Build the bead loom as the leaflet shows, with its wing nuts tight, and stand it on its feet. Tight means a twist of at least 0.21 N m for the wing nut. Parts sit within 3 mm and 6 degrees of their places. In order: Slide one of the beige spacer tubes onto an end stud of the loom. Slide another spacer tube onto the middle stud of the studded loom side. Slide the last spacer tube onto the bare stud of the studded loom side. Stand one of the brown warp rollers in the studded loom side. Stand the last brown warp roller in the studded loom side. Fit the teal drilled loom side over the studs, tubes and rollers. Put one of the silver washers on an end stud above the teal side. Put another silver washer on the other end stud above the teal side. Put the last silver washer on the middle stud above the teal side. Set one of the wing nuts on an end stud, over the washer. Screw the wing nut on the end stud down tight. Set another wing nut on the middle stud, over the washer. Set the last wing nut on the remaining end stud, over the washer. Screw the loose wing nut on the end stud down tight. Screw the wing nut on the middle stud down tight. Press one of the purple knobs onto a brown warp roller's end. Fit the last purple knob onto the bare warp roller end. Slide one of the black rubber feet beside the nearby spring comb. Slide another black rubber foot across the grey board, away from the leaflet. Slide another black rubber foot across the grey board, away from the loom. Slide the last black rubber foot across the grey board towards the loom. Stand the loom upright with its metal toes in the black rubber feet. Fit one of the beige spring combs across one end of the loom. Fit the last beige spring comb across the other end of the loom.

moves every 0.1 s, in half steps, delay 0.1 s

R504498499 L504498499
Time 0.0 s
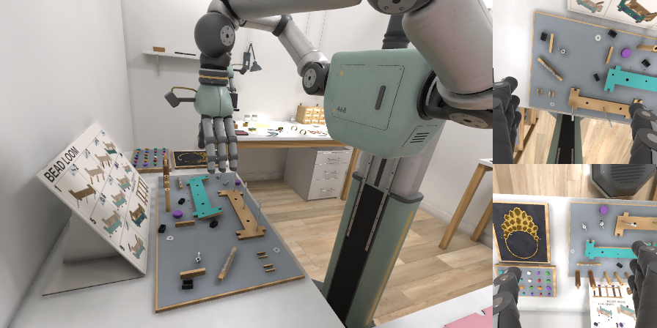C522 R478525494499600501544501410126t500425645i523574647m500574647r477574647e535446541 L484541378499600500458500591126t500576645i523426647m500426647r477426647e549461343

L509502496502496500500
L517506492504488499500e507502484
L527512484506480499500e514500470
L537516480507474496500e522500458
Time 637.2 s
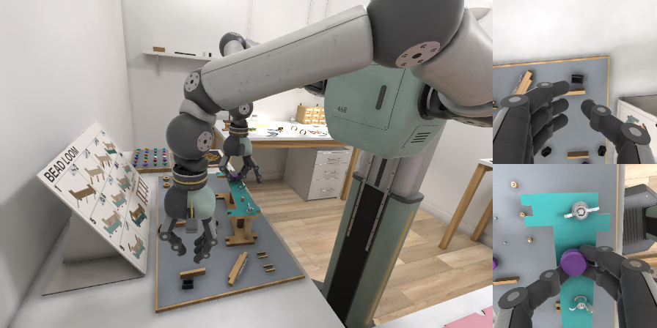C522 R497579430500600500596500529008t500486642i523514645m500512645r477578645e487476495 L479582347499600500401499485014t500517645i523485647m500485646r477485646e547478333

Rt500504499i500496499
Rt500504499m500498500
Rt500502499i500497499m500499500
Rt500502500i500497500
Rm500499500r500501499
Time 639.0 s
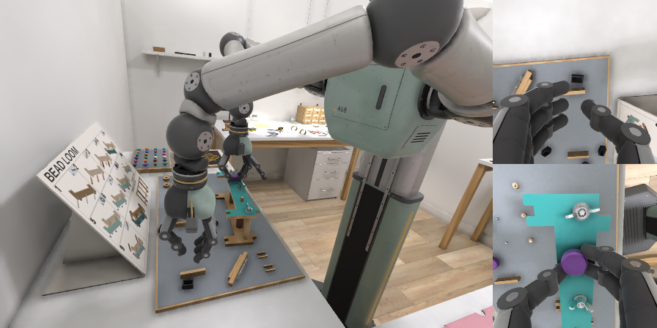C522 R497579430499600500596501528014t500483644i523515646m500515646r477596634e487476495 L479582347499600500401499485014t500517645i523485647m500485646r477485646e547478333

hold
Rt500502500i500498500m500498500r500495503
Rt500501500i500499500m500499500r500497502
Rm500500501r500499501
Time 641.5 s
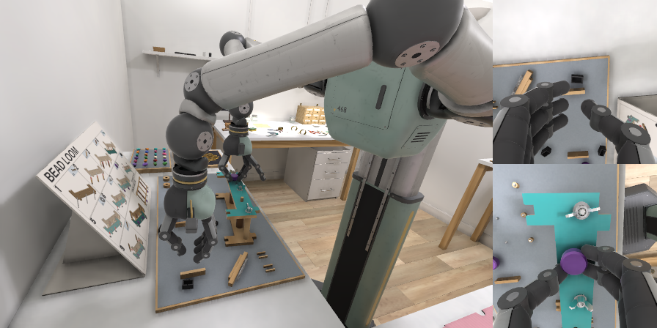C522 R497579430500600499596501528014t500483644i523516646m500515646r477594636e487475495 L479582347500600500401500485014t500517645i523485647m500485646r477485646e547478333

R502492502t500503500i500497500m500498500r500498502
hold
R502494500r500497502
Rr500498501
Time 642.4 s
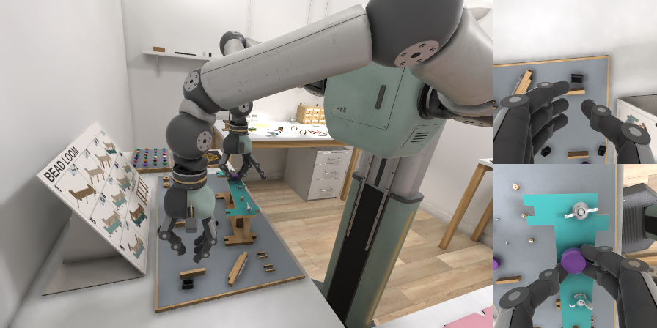C522 R497578430500600499596500528013t500484645i523515647m500515647r477594636e488475496 L479582347500600500401500485014t500517645i523485647m500485646r477485646e547478333

R504492499r500504497
hold
R502496500r500502498
Rr500502498
hold
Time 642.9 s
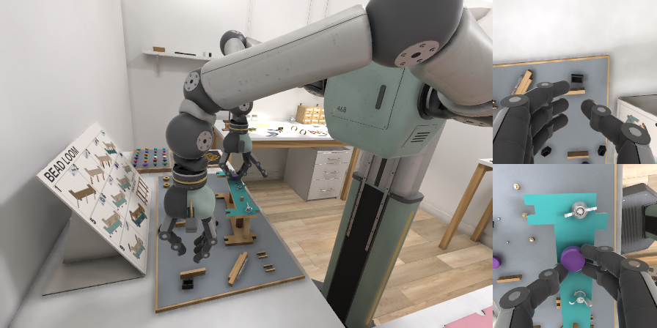C522 R497577430500600499596500528014t500483645i523516647m500515647r477598633e488474496 L479582347500600500401500485014t500517645i523485647m500485646r477485646e547478333

hold
R503490503t500504498i500496498m500497499
R501482506t500508497i500493497m500494498r500497503
R500480508t500512495i500490496m500491496r500494504
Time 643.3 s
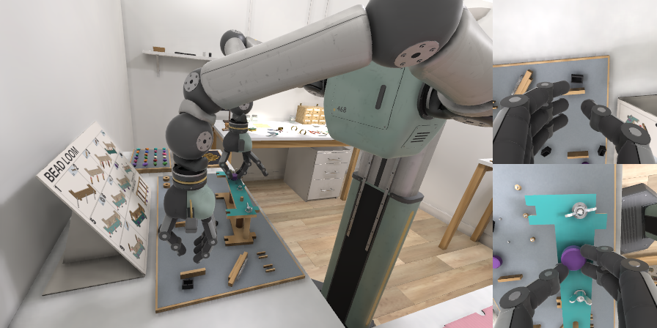C522 R497575431500600499596501528011t500485644i523513646m500514647r477599632e488473497 L479582347500600500401500485014t500517645i523485647m500485646r477485646e547478333

R498484509t500507497i500494498m500494497r500494505
R499490506t500504499m500496499r500494505
Rt500502500i500499500m500498500r500493504
R502498500t500495503i500504502m500504502r500509493
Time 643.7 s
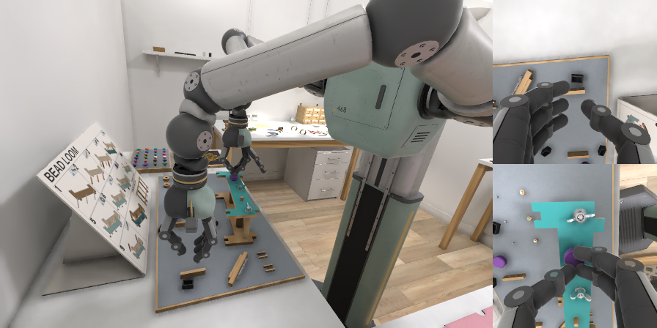C522 R497573432500600499596501528000t500492642i523507644m500508645r477592638e489472499 L479582347500600500401500485014t500517645i523485647m500485646r477485646e547478333

Rt500498503i500501503m500501502
Rt500500502i500500502m500499502
Ri500497501m500497501
R504500499t500504500i500495500m500495500
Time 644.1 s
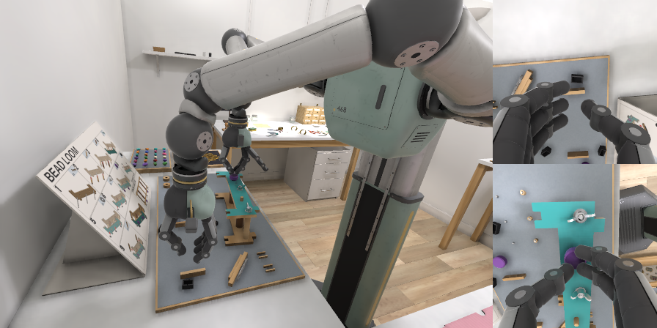C522 R496573432500600499596500528000t500491644i523508647m500509647r477602630e489472499 L479582347500600500401500485014t500517645i523485647m500485646r477485646e547478333

R504504499t500503499i500497499m500497499
R502508498t500513494i500490495m500489495r500497502
R502510498t500523487i500482490m500481490r500495505
R502510500t500527482i500479488m500476487r500494505
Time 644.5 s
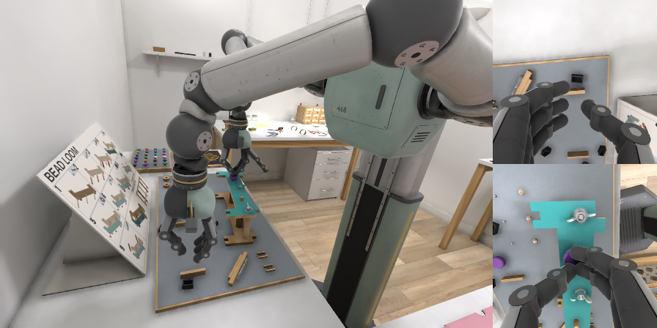C522 R496574432500600499596500528000t500495643i523498642m500507646r477600631e488473498 L479582347500600500401499485014t500517645i523485647m500485646r477485646e547478333

R502512502t500525483i500486492r500494505
R504516501i500494497r500494505
Rt500523485i500500501r500493505
Rm500476488r500493505
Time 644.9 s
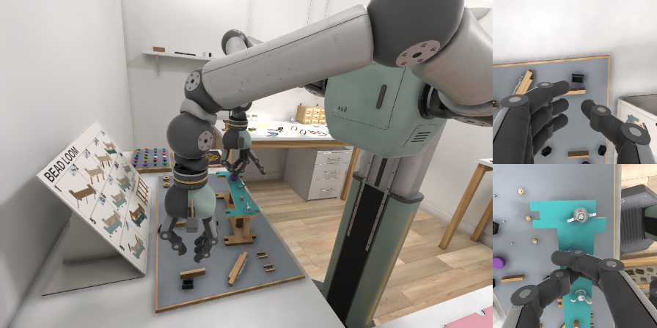C522 R496575432499600499596501528000t500497642i523485635m500508645r477593637e488473498 L479582347499600500401499485014t500517645i523485647m500485646r477485646e547478333

hold
Rr500495503
R502510502t500521486m500476489r500497502
R500490500t500511492i500510504m500486494r500502498
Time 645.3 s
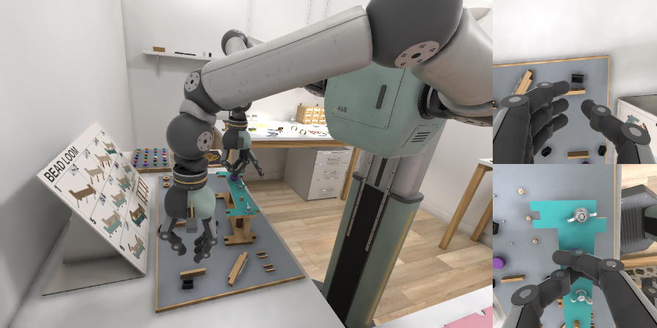C522 R496575432500600499596501528000t500498642i523486636m500508645r477587641e488473498 L479582347500600500401499485014t500517645i523485647m500485646r477485646e547478333

R495468497t500489501i500529509m500505500r500509493
R471464482t500477503i500535509m500518500r500513490e506478489
R448476466t500475503m500519501r500513491e499484469
R436490459t500478502i500521502e493496459
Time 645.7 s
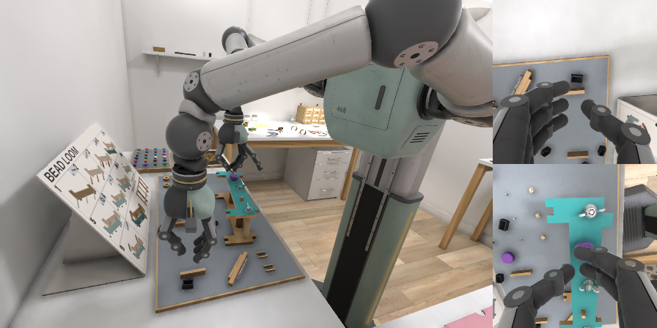C522 R490569428500600499596500528021t500482644i523517646m500522646r477598633e489470496 L479582347499600500401499485014t500517645i523485647m500485646r477485646e547478333

R433498457t500487501i500512501r500505496e492500455
R431500458m500503500
R433498457
R436494459
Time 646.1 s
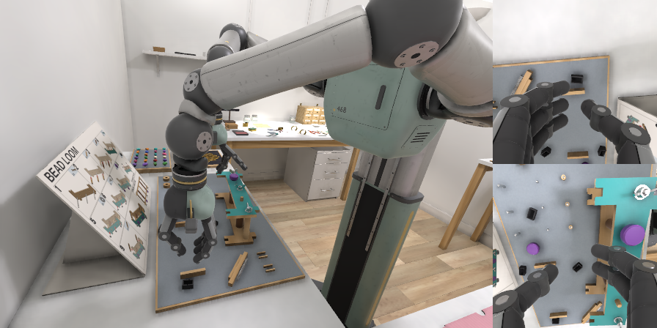C522 R476569420500600499596500528040t500470645i523528646m500528647r477603629e488470489 L479582347500600500401500485014t500517645i523485647m500485646r477485646e547478333

R438494460
R442500461
R447514464
R461540474
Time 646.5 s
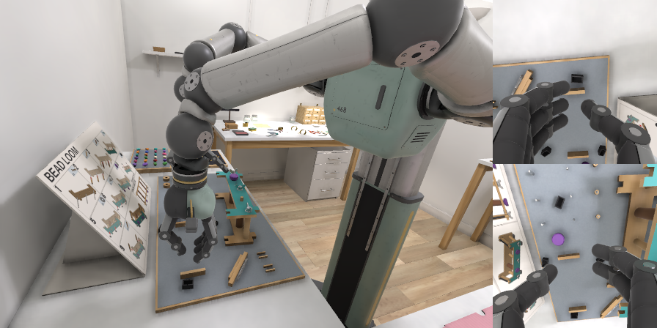C522 R461570410500600499596500528041t500470645i523529647m500529647r477603629e487472475 L479582347499600500401499485014t500517645i523485647m500485646r477485646e547478333

R478564484
R488578492e493544469
R490578494
R492572493
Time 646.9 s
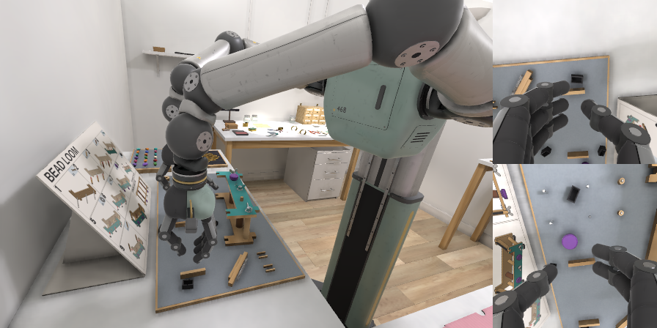C522 R457586407500600500596500528041t500470645i523529647m500529647r477603629e486481469 L479582347499600500401499485014t500517645i523485647m500485646r477485646e547478333

R493562495
R496536499
R500510500
hold
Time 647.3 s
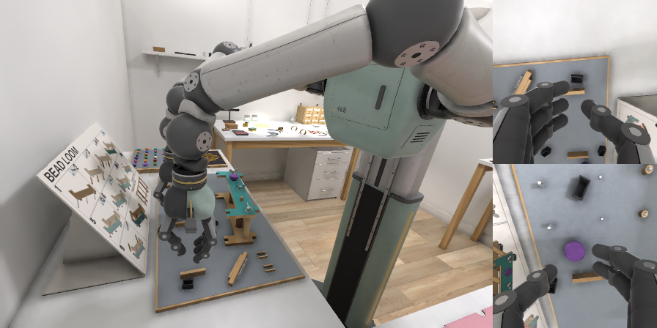C522 R455595407500600499596500528041t500470645i523529647m500529647r477603629e485487466 L479582347500600500401500485014t500517645i523485647m500485646r477485646e547478333

hold
hold
R502518502
R500536502
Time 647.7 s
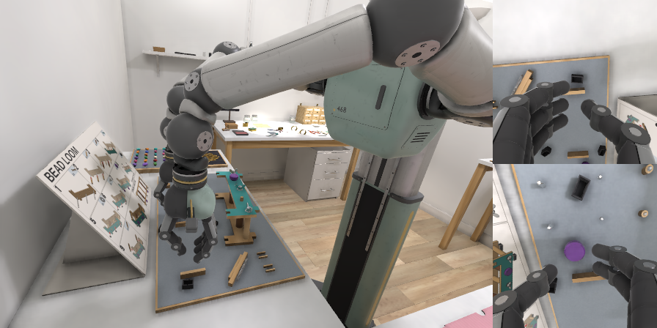C522 R455596407500600499596500528041t500470645i523529647m500529647r477603629e485488466 L479582347499600500401499485014t500517645i523485647m500485646r477485646e547478333

R502536502
R504524499
R506516501
R504508501
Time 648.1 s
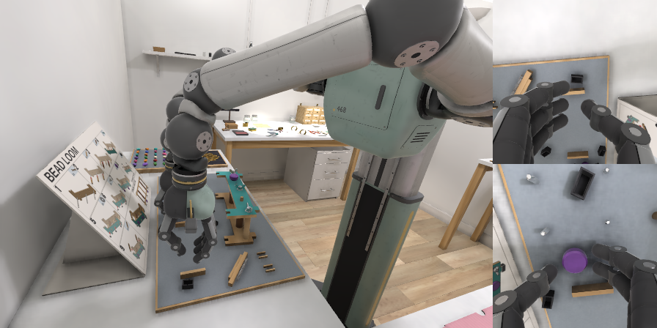C522 R456602407500600499596500528041t500470645i523529647m500529647r477603629e485492465 L479582347500600500401500485014t500517645i523485647m500485646r477485646e547478333

hold
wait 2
Rt500503500i500497500m500496500
Rt500507500i500493500m500493500
Rt500510500i500490500m500490500
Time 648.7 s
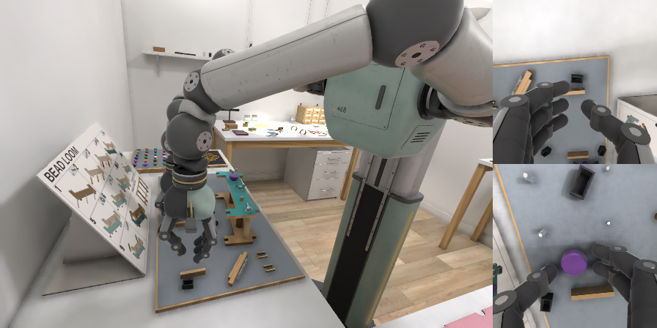C522 R456603407500600499596500528041t500470645i523528647m500528647r477603629e485492465 L479582347500600500401499485014t500517645i523485647m500485646r477485646e547478333

Rt500503500i500498500m500498500r500499501
Rt500508498i500494498m500494498r500496504
Rt500501500i500498500m500498500r500499500
Ri500499500m500499500r500501499
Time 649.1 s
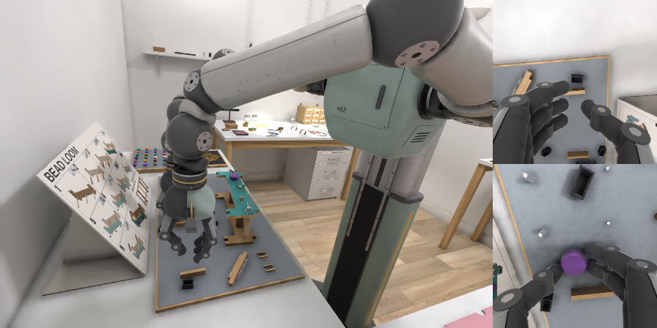C522 R456603407500600499596500528024t500478644i523520646m500520646r477601631e485492465 L479582347500600500401499485014t500517645i523485647m500485646r477485646e547478333

Rt500505498i500497499m500496499r500499501
Rt500508497i500494498m500493498r500494505
Rt500506498i500496499m500495499r500494505
Rt500505499m500495499r500494505
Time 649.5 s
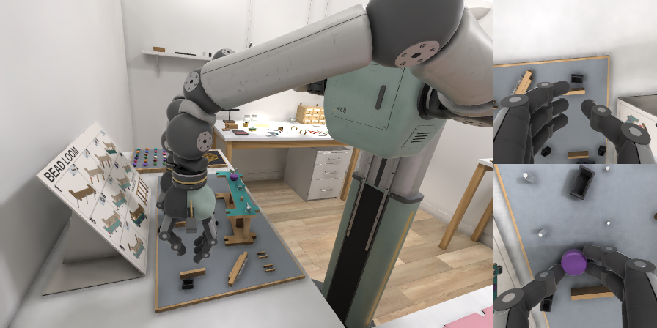C522 R456603407500600499596500528020t500481643i523518645m500518646r477598633e485492465 L479582347500600500401499485014t500517645i523485647m500485646r477485646e547478333

Rt500506499i500495499m500495499r500494505
Rt500508498i500493498m500495498r500493505
Rt500507498
Ri500492498m500496499
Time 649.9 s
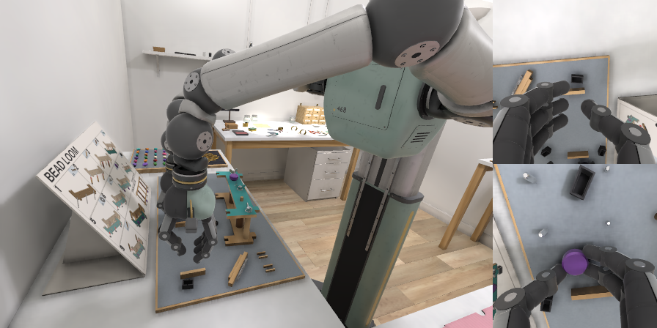C522 R456603407500600499596500528016t500482644i523518646m500516645r477592638e485492465 L479582347500600500401499485014t500517645i523485647m500485646r477485646e547478333

R502494502t500505499i500493498m500498500r500496503
R502484502r500495503
R502470502t500504499i500494499r500496502
R502458500i500495499m500499500r500500499
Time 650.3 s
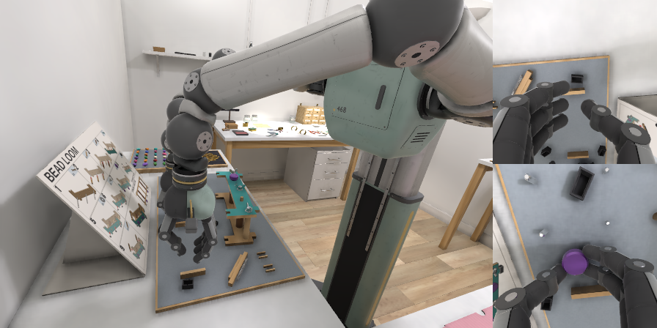C522 R456602407500600499596500528016t500482644i523518646m500516646r477587641e485491465 L479582347500600500401500485014t500517645i523485647m500485646r477485646e547478333

R504446499t500503499i500496499r500499500
R506438499t500502499i500497499m500501500r500498501
R508434500t500501500
R508432498i500497499r500501499e506458501
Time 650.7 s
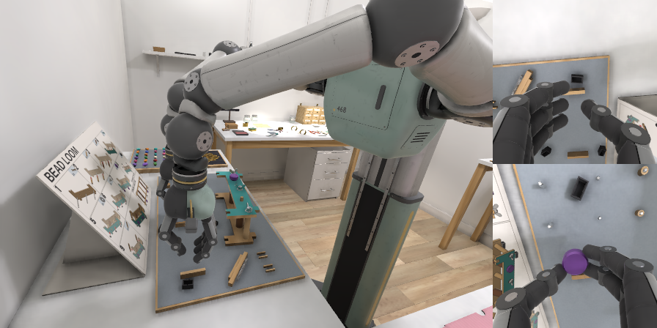C522 R456589407500600499596501528017t500481644i523518646m500517646r477584642e485483469 L479582347500600500401500485014t500517645i523485647m500485646r477485646e547478333

R508434498t500501500r500503498
R508434498t500501500r500505497
R518444496m500499500r500505497
R530460496
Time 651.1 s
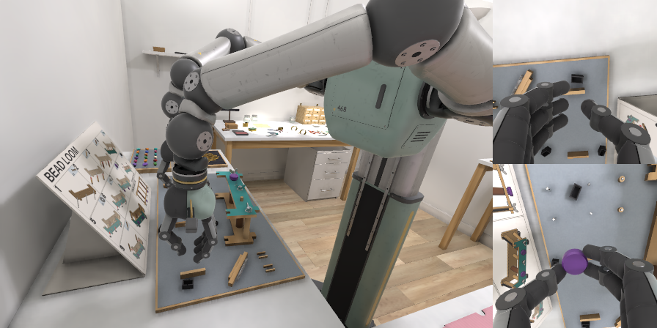C522 R458575406500600499596501528019t500480645i523518646m500517646r477587640e487475470 L479582347500600500401500485014t500517645i523485647m500485646r477485646e547478333

R545476492t500502499
R555488490
R559494491
R563498490
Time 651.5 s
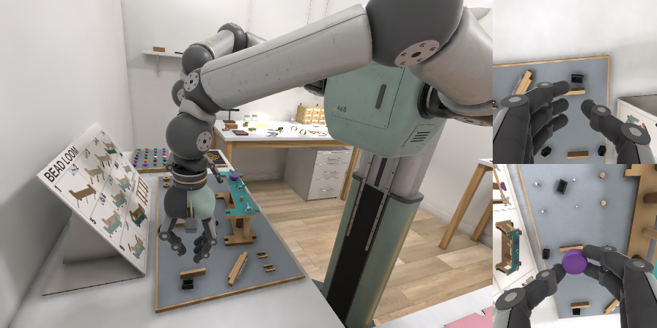C522 R466571405499600499596501528018t500480645i523518646m500516646r477589639e487473471 L479582347500600500401500485014t500517645i523485647m500485646r477485646e547478333

R563498490
R567498487
R565496488e505494485
R567494489
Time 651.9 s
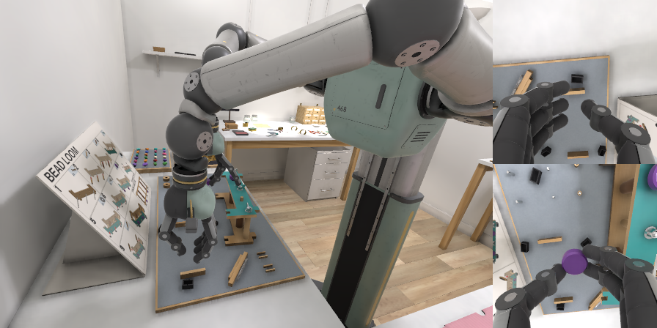C522 R481571402499600499596501528018t500481644i523518646m500516646r477589639e487472471 L479582347500600500401500485014t500517645i523485647m500485646r477485646e547478333

R568494491
R565496490
R565498490
R563496488
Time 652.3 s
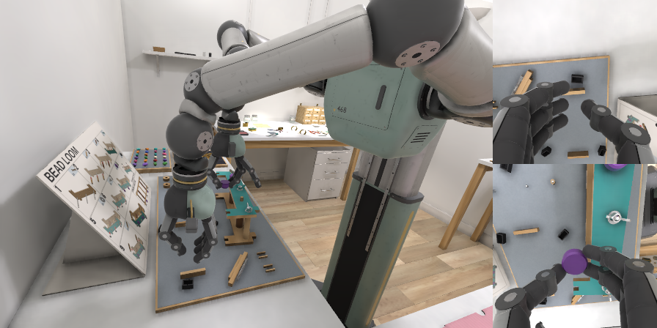C522 R493570400499600499596501528018t500481644i523518646m500516646r477589639e488471469 L479582347500600500401499485014t500517645i523485647m500485646r477485646e547478333

R551500491
R532512495
R516520499
R506520499
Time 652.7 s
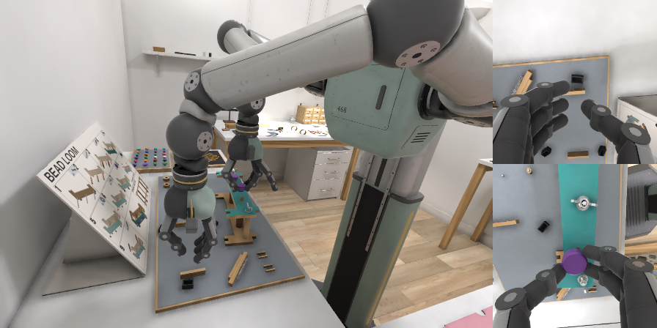C522 R504572398500600499596501528018t500481644i523518646m500516646r477589639e488473464 L479582347499600500401499485014t500517645i523485647m500485646r477485646e547478333

R502516500
hold
hold
hold
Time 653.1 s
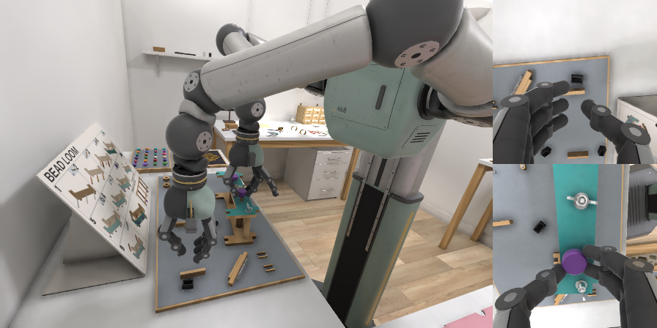C522 R504575398500600499596500528018t500481644i523518646m500516646r477589639e488474463 L479582347500600500401500485014t500517645i523485647m500485646r477485646e547478333

R504500499
R503502497
R503504497
R502506500
R502508502
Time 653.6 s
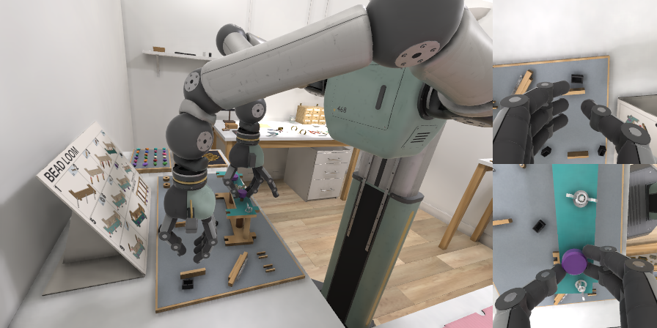C522 R504575397500600499596500528018t500481644i523518646m500516646r477589639e488475463 L479582347499600500401499485014t500517645i523485647m500485646r477485646e547478333

R502506502
R502504502
hold
hold
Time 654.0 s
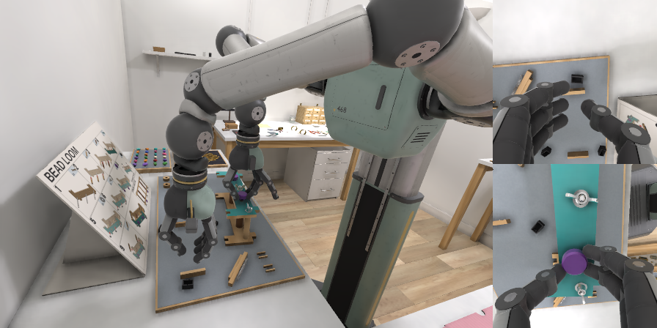C522 R504577397500600499596500528018t500481644i523518646m500516646r477589639e488476463 L479582347499600500401499485014t500517645i523485647m500485646r477485646e547478333

hold
R502502502
R504506501
R504508499
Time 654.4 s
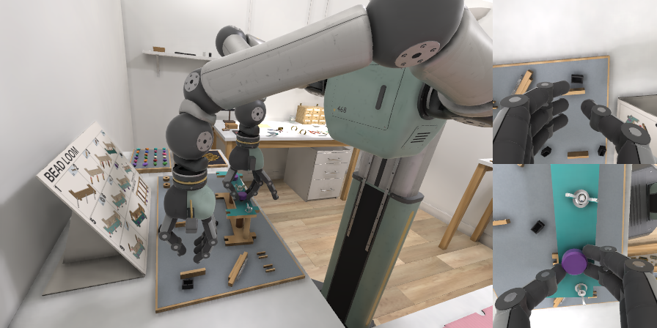C522 R504577397500600499596500528018t500481644i523518646m500516646r477589639e488476462 L479582347499600500401499485014t500517645i523485647m500485646r477485646e547478333

R502506500
R500506502
R500508502
Rt500503500i500496499m500499500
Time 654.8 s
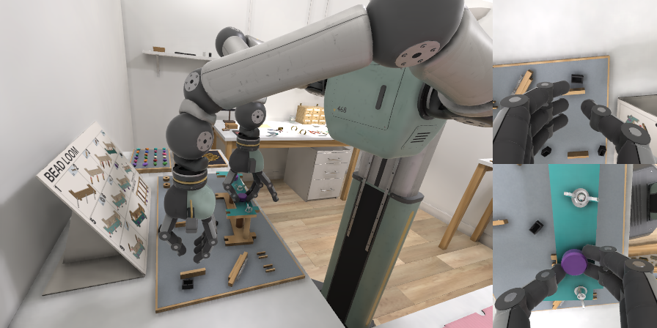C522 R504579397500600499596500528018t500481644i523518646m500517646r477589639e488477462 L479582347499600500401499485014t500517645i523485647m500485646r477485646e547478333

R502504502i500498500r500499501
hold
hold
R500504502t500499500i500500501m500501500r500503498
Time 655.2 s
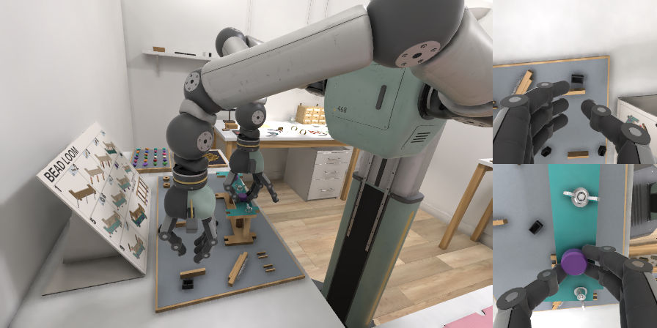C522 R504579397500600499596501528016t500483644i523517646m500516646r477589639e488477462 L479582347499600500401499485014t500517645i523485647m500485646r477485646e547478333

Rt500498501r500506495
Rr500508494
Rr500507495
Rt500501500i500499500m500498500
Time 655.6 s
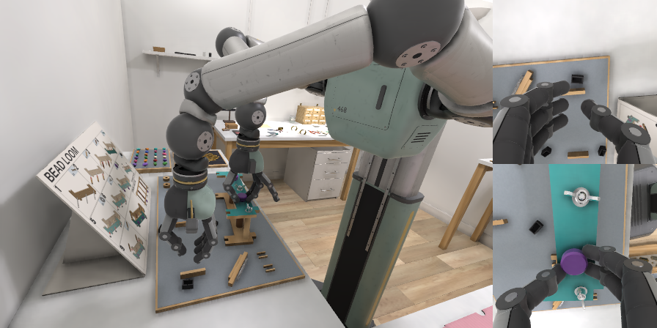C522 R504579397500600499596501528020t500481645i523518647m500518646r477595635e488477462 L479582347499600500401499485014t500517645i523485647m500485646r477485646e547478333

Rr500501500
Rr500499501
Rm500499500
Rr500501499
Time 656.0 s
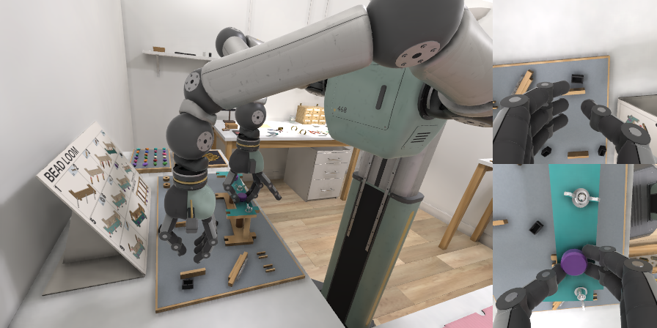C522 R504579397500600499596501528018t500481644i523518646m500517646r477597634e488477462 L479582347499600500401499485014t500517645i523485647m500485646r477485646e547478333

Rr500500499
R502502502
R502498502
R502494502
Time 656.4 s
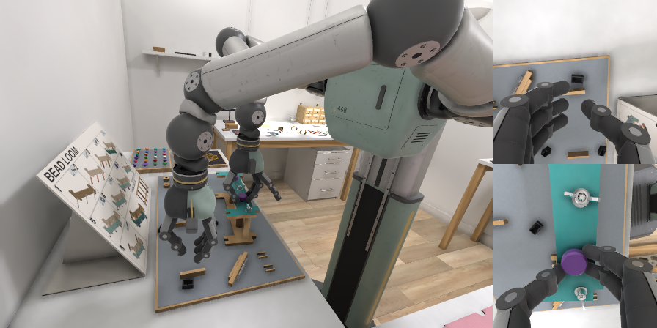C522 R504579397500600499596501528019t500481645i523518647m500518646r477596634e488477462 L479582347499600500401499485014t500517645i523485647m500485646r477485646e547478333

R502492502
R502488500r500501500
R502488500r500502499
Rr500502499e503490497
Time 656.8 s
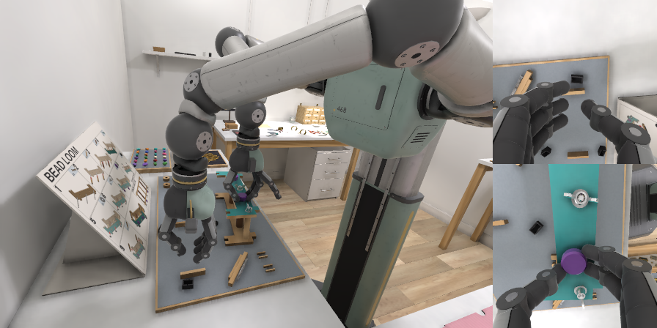C522 R504578397500600499596500528019t500481645i523517647m500518646r477597633e488477462 L479582347500600500401500485014t500517645i523485647m500485646r477485646e547478333

Rr500502499
Rt500501500
hold
R500496502t500502499r500501499
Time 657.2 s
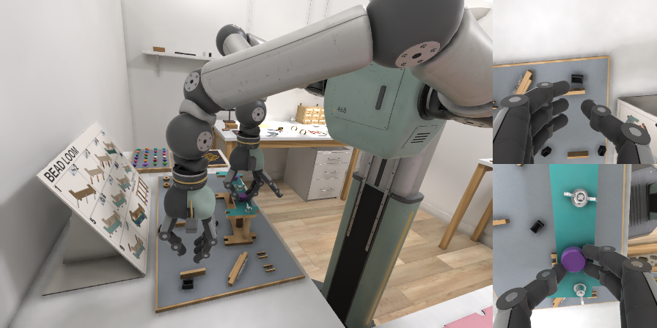C522 R504577397500600499596500528019t500480645i523518647m500518646r477600631e488475462 L479582347500600500401499485014t500517645i523485647m500485646r477485646e547478333

R501488506t500506498i500496498m500496499r500499500
R500482508t500510496i500493497m500493498r500497502
R500480510t500513495i500490496m500490497r500495504
R500482510t500511496i500492497m500492497r500495504
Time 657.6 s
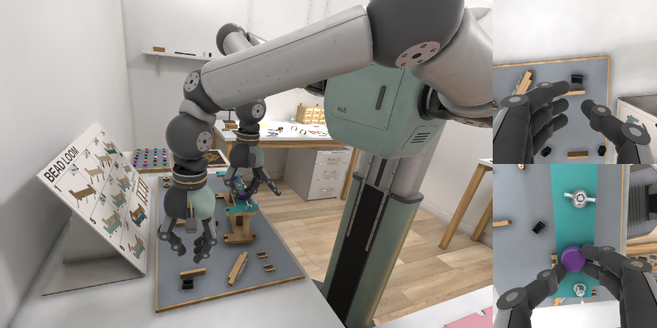C522 R504575398500600499596500528017t500482644i523517646m500517646r477595635e488474463 L479582347500600500401499485014t500517645i523485647m500485646r477485646e547478333

R500490508r500497502
R501498504i500491497m500492497r500497502
R502504502t500512496i500490497m500490497
R502508502t500513495i500489496m500489496r500497502
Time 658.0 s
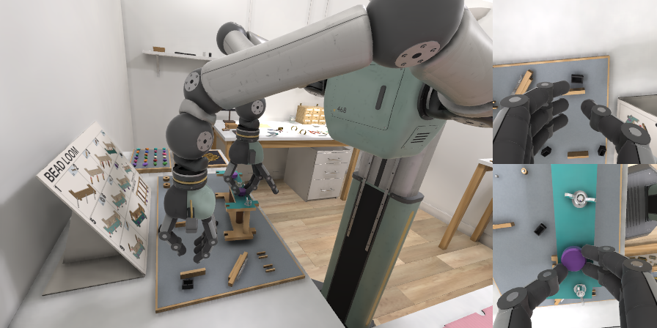C522 R504574399500600499596501528016t500483644i523517646m500516646r477590639e488473465 L479582347499600500401499485014t500517645i523485647m500485646r477485646e547478333

R502512502t500514494i500489496r500497502
R502512502t500515494i500488496m500488496
R502506502
Rt500509497i500492498m500493498
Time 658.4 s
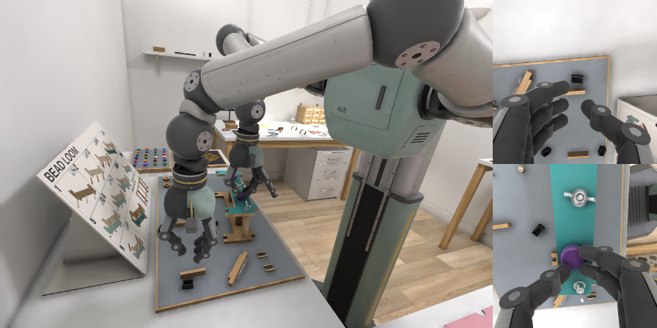C522 R504576399500600499596500528009t500487643i523514646m500513645r477587641e488475465 L479582347499600500401499485014t500517645i523485647m500485646r477485646e547478333

hold
Rt500510496i500491497m500492497
R500502502t500507497i500493497m500494497r500501499
R500490502t500502499i500498499m500498499r500505497
R500474500t500492501i500507500m500508500r500511492
R498458500t500485502i500513501m500514501r500513490
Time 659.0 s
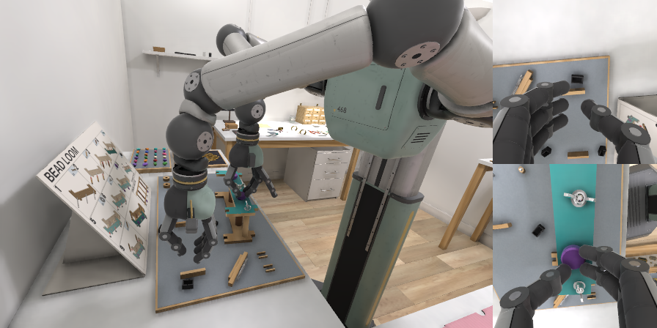C522 R504575399500600499596500528009t500487643i523514646m500513645r477590639e488473465 L479582347500600500401500485014t500517645i523485647m500485646r477485646e547478333

R494452501t500484502i500514501r500511491e511460506
R485462499m500509501e515454501
R481472496i500504500e512468499
R485486499
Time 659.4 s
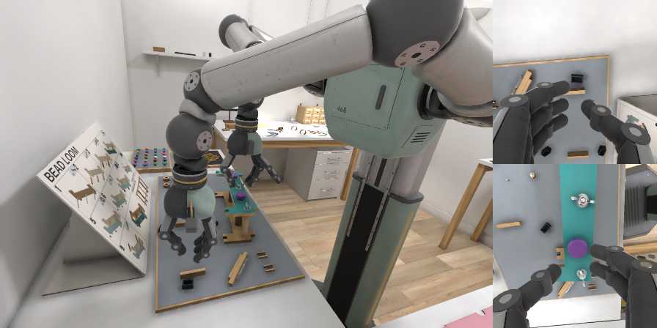C522 R501566399500600499596501528037t500472645i523527647m500527646r477602630e491465466 L479582347499600500401499485014t500517645i523485647m500485646r477485646e547478333

hold
hold
hold
R504498499
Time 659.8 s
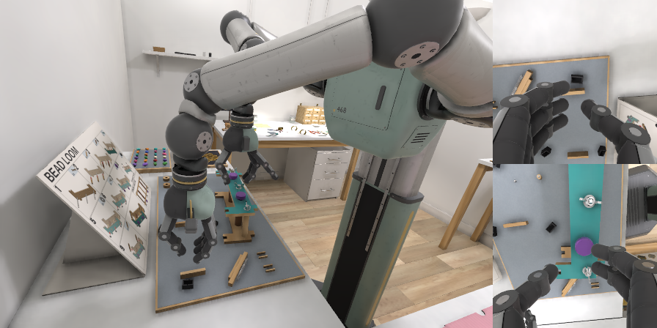C522 R499565399500600499596500528039t500471645i523528647m500528647r477602629e491465467 L479582347500600500401500485014t500517645i523485647m500485646r477485646e547478333

hold
Rt500497501i500504501m500503501
Rt500486504i500517502m500514503
Rt500474504i500543500m500530503
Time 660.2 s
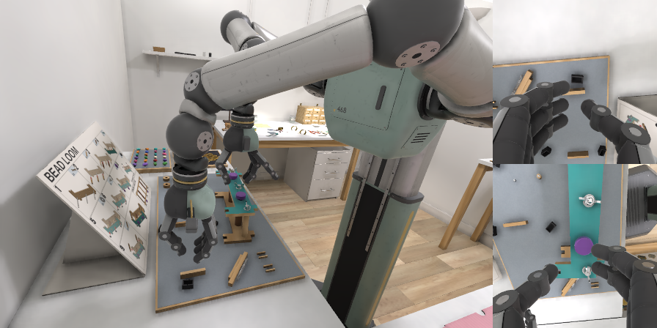C522 R500565399500600499596500528042t500469646i523530647m500529647r477602629e491465467 L479582347499600500401499485014t500517645i523485647m500485646r477485646e547478333

Rt500463501i500565485m500539500
Rt500466497i500555481m500533497
Rt500477496i500528487
Rt500486496i500514491
